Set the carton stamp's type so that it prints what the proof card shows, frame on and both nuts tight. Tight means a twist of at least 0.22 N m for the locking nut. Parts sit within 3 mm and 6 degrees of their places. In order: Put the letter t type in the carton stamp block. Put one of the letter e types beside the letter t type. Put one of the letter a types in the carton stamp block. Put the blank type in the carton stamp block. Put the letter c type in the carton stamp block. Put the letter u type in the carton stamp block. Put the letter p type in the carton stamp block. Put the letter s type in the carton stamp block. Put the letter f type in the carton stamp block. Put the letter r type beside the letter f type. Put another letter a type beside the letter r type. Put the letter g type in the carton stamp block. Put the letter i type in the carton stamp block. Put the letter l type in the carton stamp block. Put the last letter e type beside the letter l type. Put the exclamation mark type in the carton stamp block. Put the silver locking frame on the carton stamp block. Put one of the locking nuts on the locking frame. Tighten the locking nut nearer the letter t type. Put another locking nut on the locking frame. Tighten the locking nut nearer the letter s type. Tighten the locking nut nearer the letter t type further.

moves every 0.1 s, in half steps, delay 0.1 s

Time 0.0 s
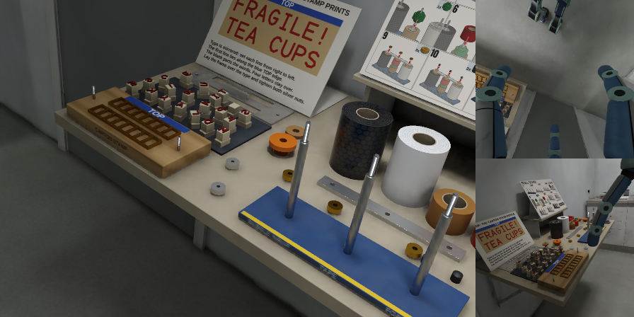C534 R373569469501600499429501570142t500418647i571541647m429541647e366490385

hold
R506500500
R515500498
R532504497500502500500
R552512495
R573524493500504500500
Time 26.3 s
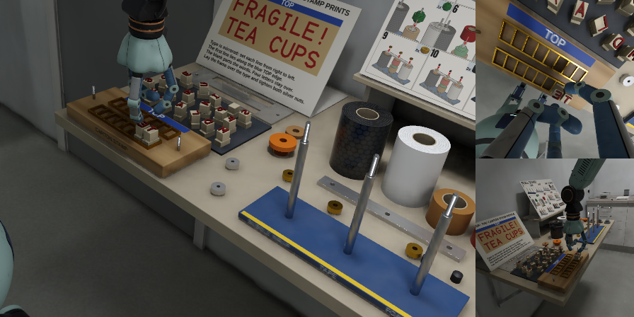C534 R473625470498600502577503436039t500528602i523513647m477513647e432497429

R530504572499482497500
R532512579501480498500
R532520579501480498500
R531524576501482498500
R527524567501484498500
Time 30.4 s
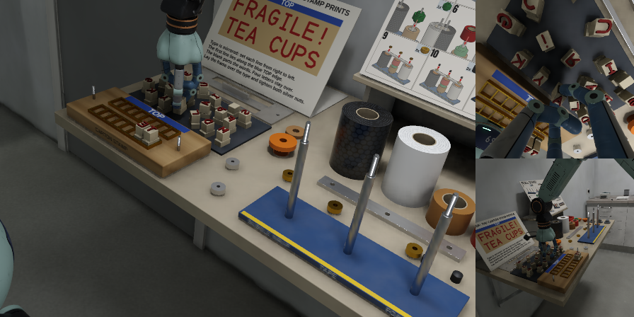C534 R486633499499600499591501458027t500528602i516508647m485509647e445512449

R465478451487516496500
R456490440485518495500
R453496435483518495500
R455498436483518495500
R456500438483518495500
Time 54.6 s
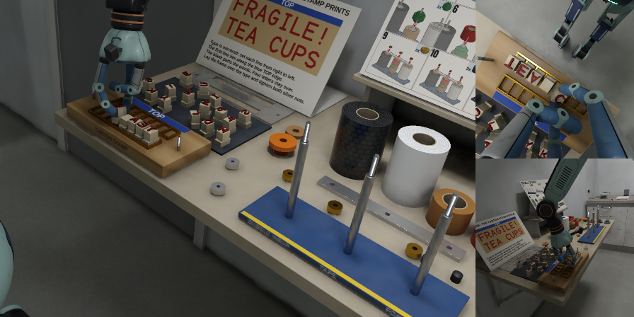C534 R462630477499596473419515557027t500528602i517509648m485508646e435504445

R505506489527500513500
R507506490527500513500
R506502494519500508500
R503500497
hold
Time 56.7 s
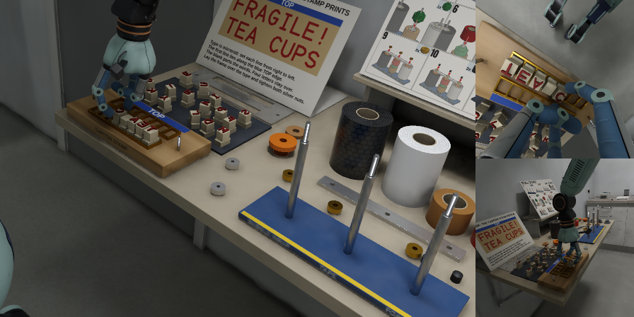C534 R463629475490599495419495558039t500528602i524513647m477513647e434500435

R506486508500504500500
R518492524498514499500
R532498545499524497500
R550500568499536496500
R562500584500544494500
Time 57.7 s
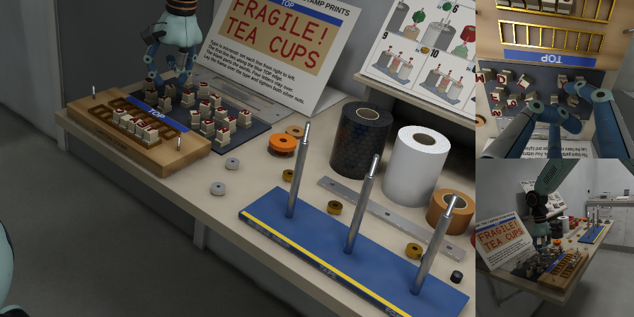C534 R486626505496600498462501592039t500528602i524513647m477513647e445513451

R557524574502542494500
R540520554504530495500
R523514534503518497500
R510508514
hold
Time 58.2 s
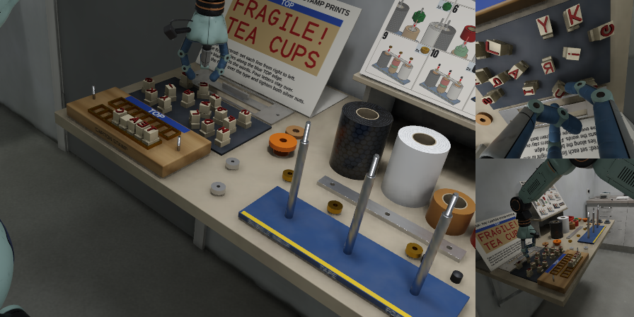C534 R499632522499600499494501600039t500528602i524513647m477513647e453528462

hold
R500500500
hold
R502504501500502500500
R503510499498502499500
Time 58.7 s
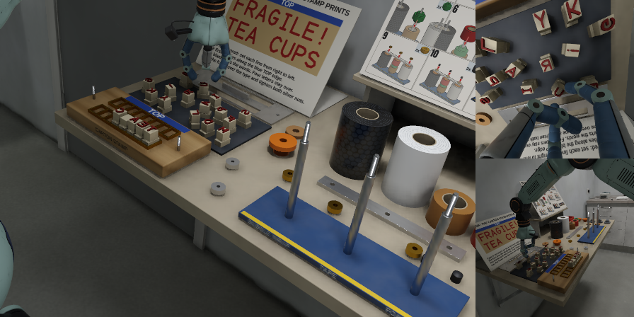C534 R500632522499600500495500600039t500528602i524513647m477513647e453528462

R501516498
R500518500
R500518500
R500516500
R500514500
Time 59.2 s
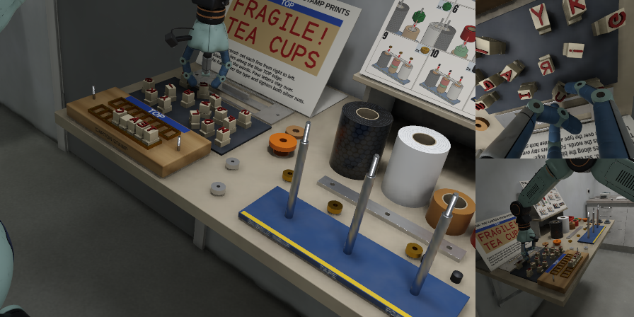C534 R500636522500600499496501600039t500528602i524513647m477513647e454530463

R500510500
hold
hold
hold
Ri491495500m508496500
hold
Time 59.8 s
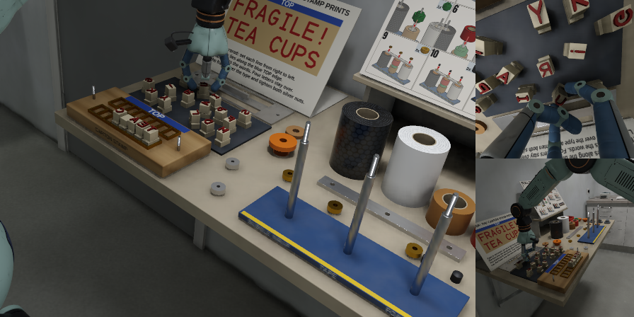C534 R500638522500600499496501600038t500528602i523513647m477513647e454531464

hold
hold
Ri496499499m504498499
Ri495498498m506497498
Ri493498498m508497498
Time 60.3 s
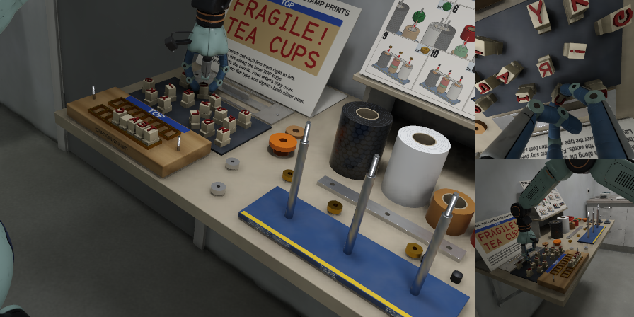C534 R500638522500600499496501600028t500528602i517509647m483509647e454531464

Ri492498497m509497497
Ri491499496m510498497
Ri490499495m511499496
hold
hold
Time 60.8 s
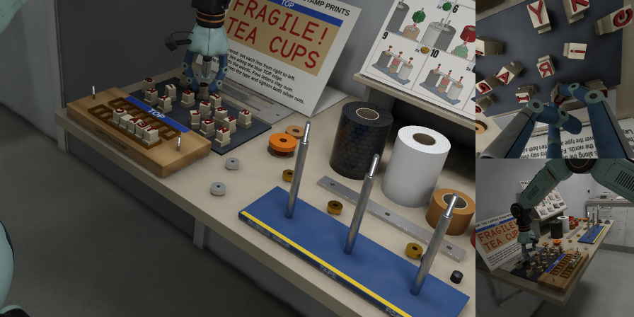C534 R500638522500600499496501600027t500528602i516508647m484508647e454531464

R500494500
R498484499500502500500
R495470494500508500500
R487460488498518499500
R475456480496538499500
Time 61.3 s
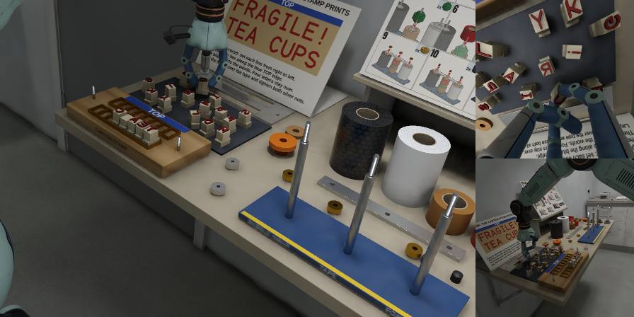C534 R499633521500600499500501600027t500528602i516508646m484508647e453529463

R461454469494556498500
R448458457491576495500
R439464446490590493500
R432476441490600491500
R429488438490604491500
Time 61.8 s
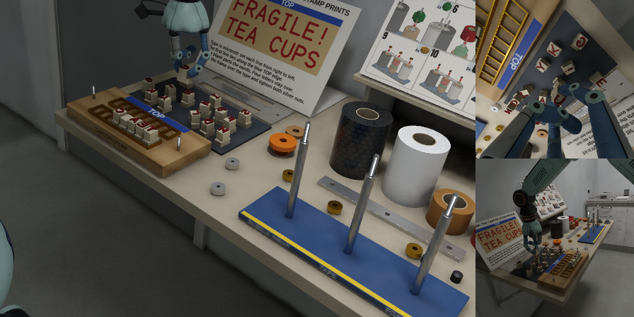C534 R486623510502600492561505579027t500528602i516508646m484508647e445516455

R431496439491602489500
R430500441490602484500
R430500441491604482500
R430500441491604481500
R436500444493594481500
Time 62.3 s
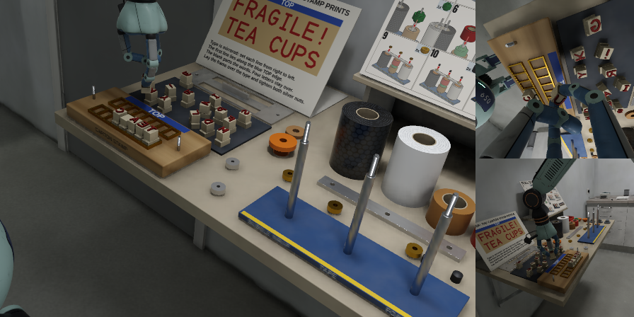C534 R467622494504598482600495496027t500528602i516508646m484508647e434505447

R444500451495584482500
R455506461496566484500
R468514473497546489500
R482522484497528495500
R492524493498512499500
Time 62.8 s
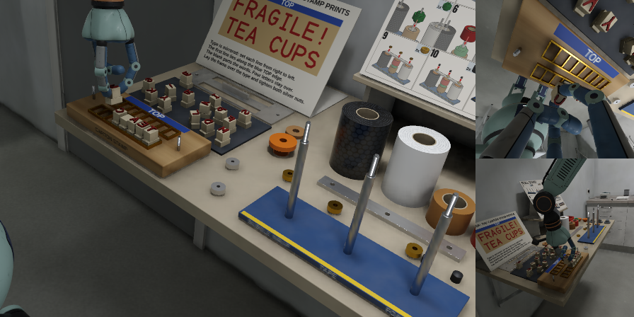C534 R455624483506597476577480440027t500528602i516508646m484508647e429501442

R498520499
R500514500
hold
hold
hold
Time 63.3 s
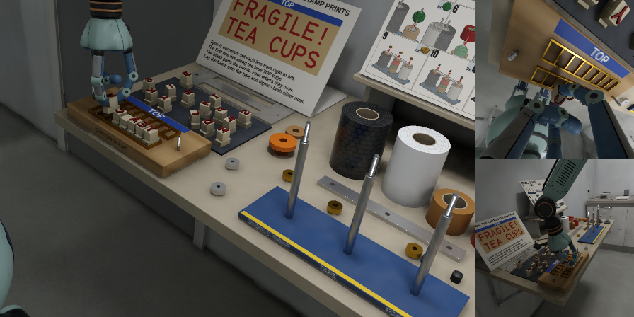C534 R454628483505597475576480438027t500528602i516508646m484508647e430503444

R502502501497500501500
R504506499495500503500
R505510497494500505500
R503510497
R503508499497500501500
hold
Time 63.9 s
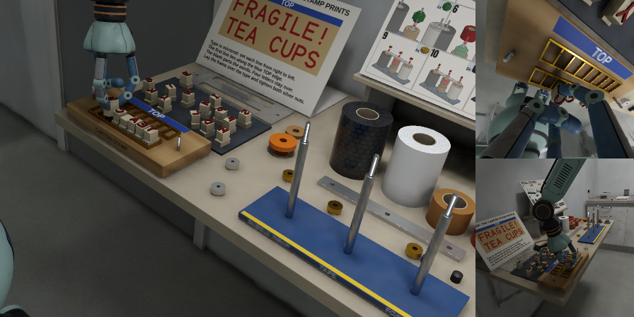C534 R455629482502596472576480438026t500528602i516508646m484508647e431504447

R500504500
R499504502
R497502503
R499500504
R501500504
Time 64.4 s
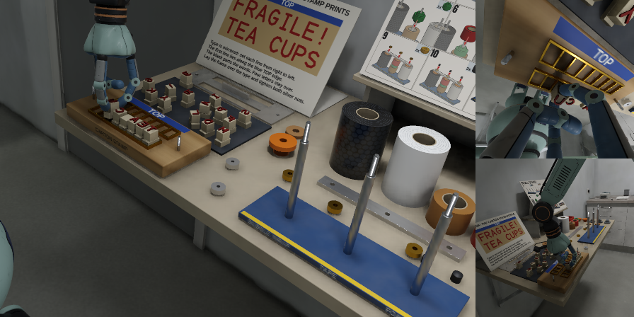C534 R455630483502596471576480439027t500528602i516508646m484508647e432505448

R501502504
R501502503502500501500
R502502501506500502500
R503502497514500502500
R502502492522500505500i498500501m501501499
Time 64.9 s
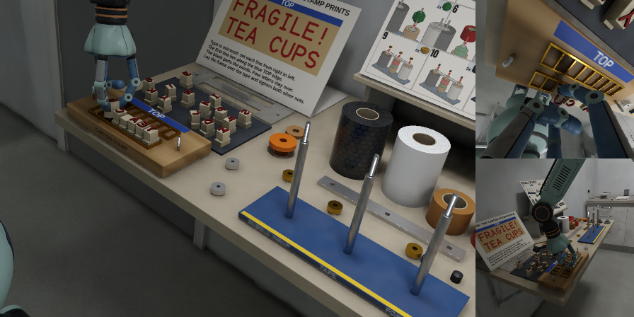C534 R455631483502596473576481438027t500528602i516509646m484508647e432505448

R504502489527500506500m502502498
R504504489529500509500i497500501m504502497
R504504489527500508500i495499499m505502497
R504502493515500505500i493498498m506500498
R501500498506500502500i491497496m507499499
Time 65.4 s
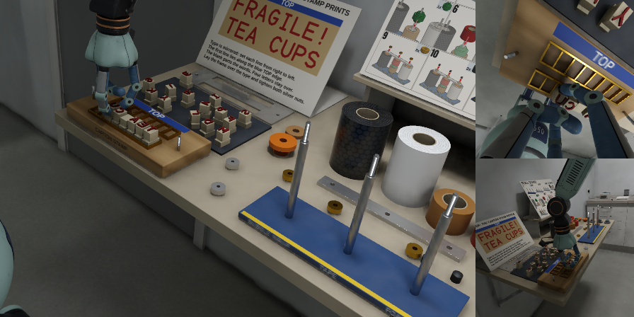C534 R455632481496600495577500436028t500528602i517509648m484510646e431500438

R500500500
hold
Ri507504500m493505499
Ri508505500m494504499
Ri508505500m494505499
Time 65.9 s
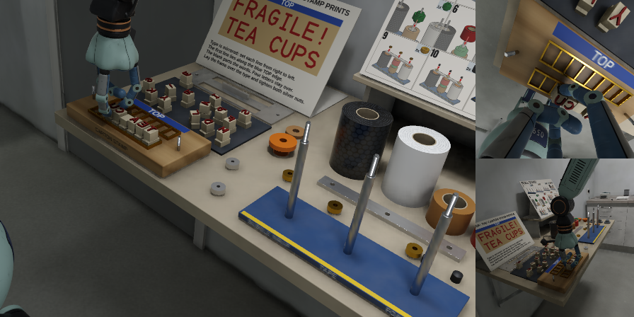C534 R456632481495600498577502436028t500528602i517509647m483510647e431500437

Ri506504500m494503500
Ri501501500m498501500
hold
Ri498499499
hold
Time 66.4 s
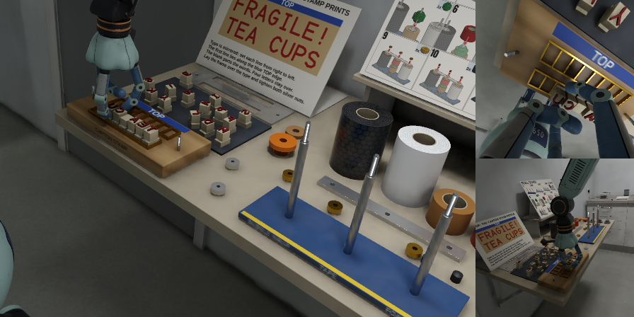C534 R456632481495600498577502436039t500528602i524513647m476514646e431500437

hold
Rm500499501
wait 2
R500494500
R500484500
R500476500
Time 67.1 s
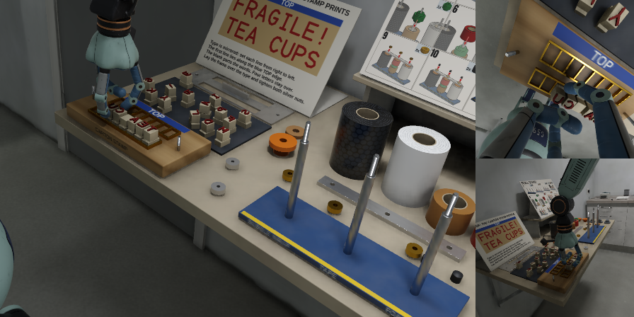C534 R456631481495600498577502436038t500528602i522513646m477513647e431500437

R502470501500498500500
R513470504500488500500
R531476509500474500500
R559486518502452501500
R584496526504430499500
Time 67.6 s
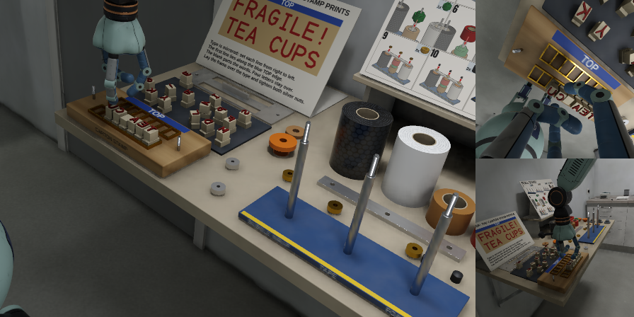C534 R460624483496600498585503448038t500528602i522513646m477513647e430498434

R604504530505414497500
R613508533505404497500
R615516534503402497500
R615524535504404495500
R607530533504410495500
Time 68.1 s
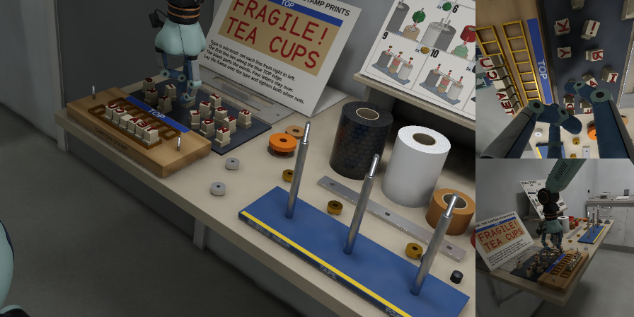C534 R490626491497600498596503528038t500528602i522513646m477513647e443506442

R596530530503418497500
R571524522503438497500
R542516513503462497500
R519508506
R506502502501496498500
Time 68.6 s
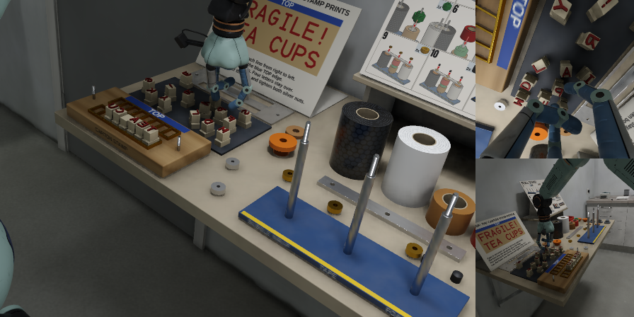C534 R509632496499600500566501575038t500528602i522513646m477513647e456519449

hold
hold
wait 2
R498504499
R497510501498500499500
R497516501
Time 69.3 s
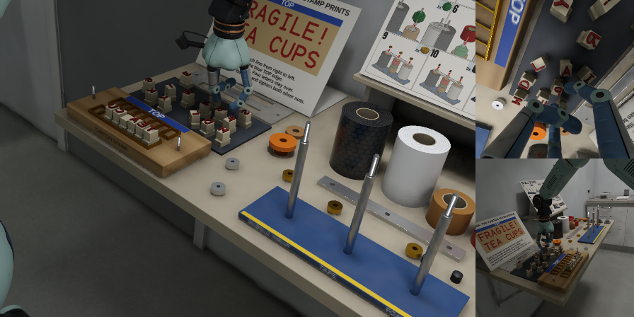C534 R509632496500600500566500575038t500528602i522513646m477513647e456519450

R498518499
R501518498
R500516500
R500514500
R500510500
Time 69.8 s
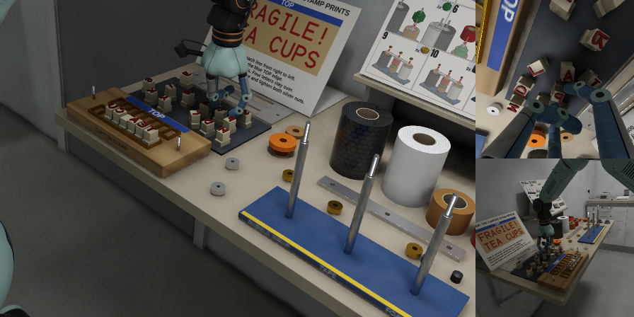C534 R509637496500600499566501575038t500528602i522513646m477513647e457521451

hold
hold
hold
Ri492496500m509495500
hold
hold
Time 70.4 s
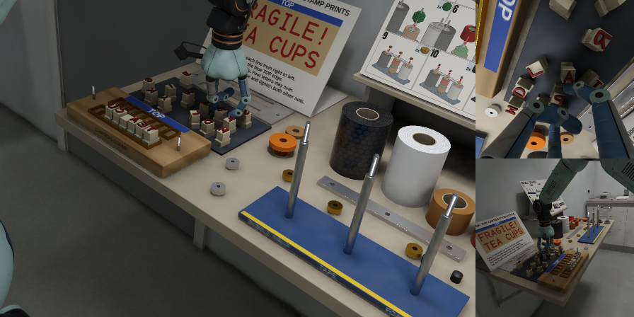C534 R509638496500600499566501575034t500528602i520511647m480512647e458522451

Ri497498500
Ri496498499m505498498
Ri495497498m506498497
Ri493497498m508498496
Ri492497497m509499496
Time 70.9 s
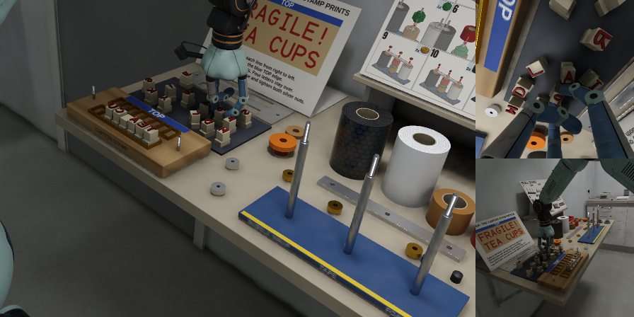C534 R509638496500600499566501575027t500528602i517509647m484508647e458522451

Ri490498497m510500496
Ri488498496
hold
hold
R500494500
R500484500
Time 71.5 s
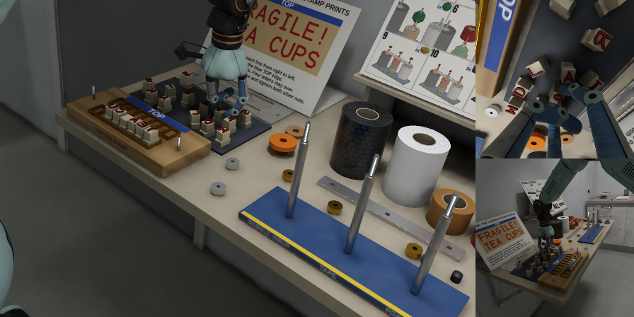C534 R509638496500600499566501575027t500528602i516508647m484508646e458522451

R496470499500502500500
R492460498498506499500
R474454496496520499500
R454454492494536498500
R428454488492554498500
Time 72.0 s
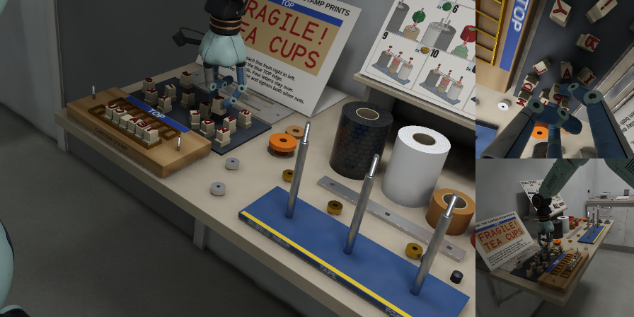C534 R506630496500600498571501571027t500528602i516508647m484508646e454517449

R409462484489570495500
R397474483488580492500
R391486481488584490500
R391496481489584488500
R391500481490584486500
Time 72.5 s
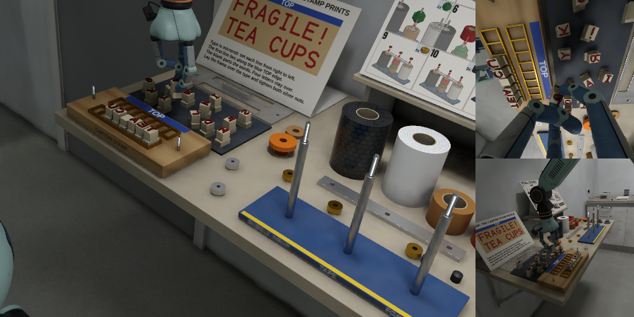C534 R482621492503599488599499514027t500528602i516508647m484508646e439506444

R397500481490582484500
R403500483490578484500
R421500486491562487500
R442502491495544490500
R466510494497528495500
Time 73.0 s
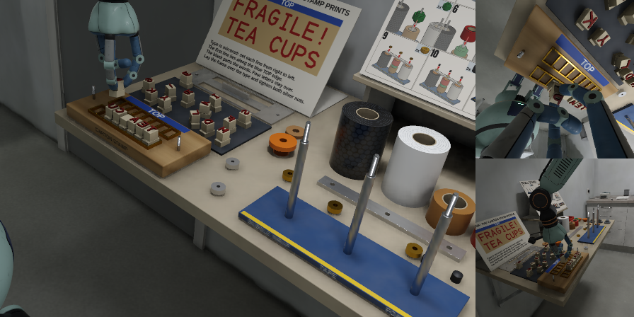C534 R456621487506597477583482448026t500528602i516508647m484508646e428501442

R486518498499512497500
R496524499500504500500
R500526500
R500522500
R500514500
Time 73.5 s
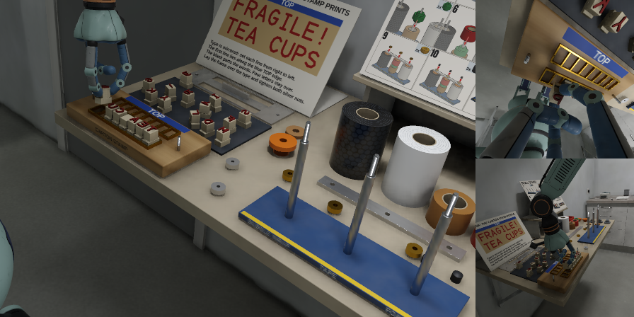C534 R451625486506597475575479438027t500528602i516508647m484508646e428502445

R500506500
hold
hold
R500500500501502498500
R503504499506510494500
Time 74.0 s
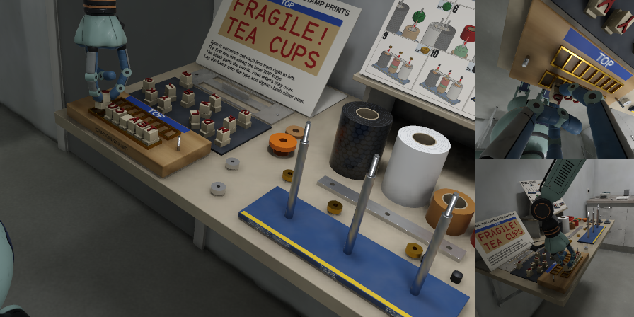C534 R451628486506597475575479437027t500528602i516508647m484508646e429503446

R503508497512516489500
R503508497509514490500
R501506496
R503506499
R500506500
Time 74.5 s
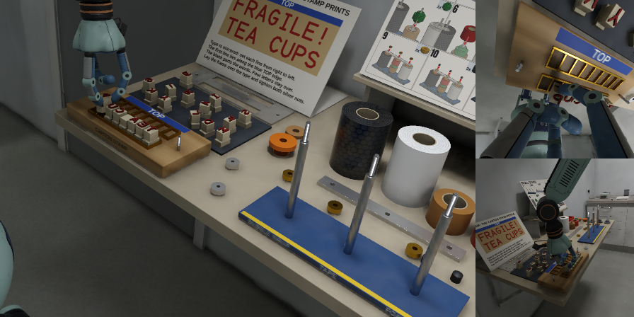C534 R452629485510597480568479430027t500528602i516508647m484508646e428502444

hold
R497502503
hold
R499500504
R501500504
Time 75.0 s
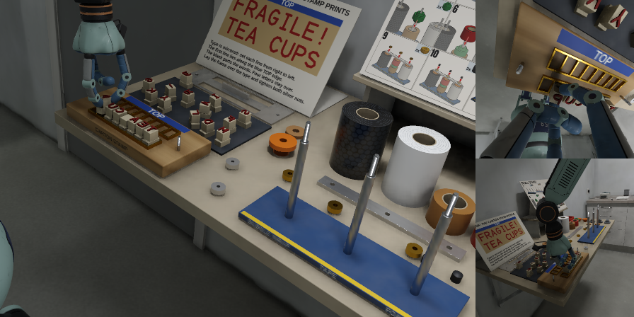C534 R451630486510597480568479430026t500528602i516508647m484508646e428503445

R501502504
R502502501504500499500
R503502497510500501500
R502502492520500504500i499501499m502500500
R503504490527500506500i499501498m503500500
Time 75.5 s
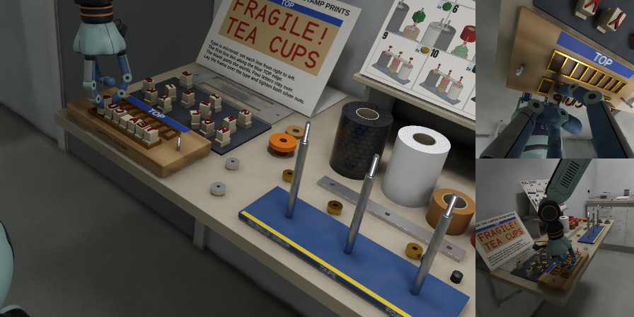C534 R452631486509598485568483429027t500528602i515508647m484509646e428502444

R504504489529500509500i498502497m505500500
R505504489529500509500m507499500
R504502493519500506500i495501497m509499498
R503500497i494499498m510498497
hold
